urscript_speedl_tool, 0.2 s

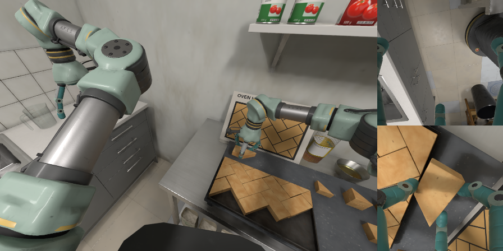R 260 495 427, 0 100 0, 54 0 84, 55, tips 0 -41 147, 27 19 145, -27 19 145. L -364 250 429, 0 100 0, 99 0 -14, 142, tips 0 82 147, 71 -41 147, -71 -41 147. Base. Camera 629, 0 63 78, 100 0 0

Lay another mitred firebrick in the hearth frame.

speedl(in_tool([-0.041, -0.193, -0.004, 0.00, 0.01, 0.62]), a=5) # right
rq_move(182) # right
set_thumb([0.000, 0.000, 0.000]) # right
set_index([0.005, -0.007, 0.001]) # right
set_middle([-0.004, -0.005, 0.000]) # right
speedl(in_tool([0.000, 0.000, 0.000, 0.00, 0.00, 0.00]), a=5) # left
rq_move(0) # left
set_thumb([0.000, 0.000, 0.000]) # left
set_index([0.000, 0.000, 0.000]) # left
set_middle([0.000, 0.000, 0.000]) # left
set_base([0.000, 0.000, 0.00])
